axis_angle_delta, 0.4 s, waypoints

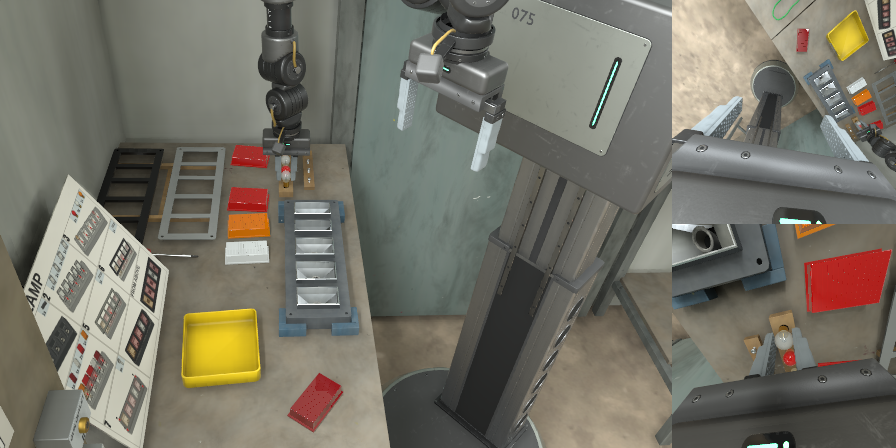R 89 -597 55, 1 0 -100, 76 -65 1, 24. L 314 -40 541, 0 0 -100, 0 -100 0, 110. Base. Camera 890 315 967, -55 -51 -66, -71 70 6

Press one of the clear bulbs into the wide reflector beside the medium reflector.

right position: 0.9 1.5 4.6; rotation: 0.85 0.52 -0.08 0.1; gripper: 1.7
left position: 0.0 0.1 0.0
base: 0.0 0.0 0.0
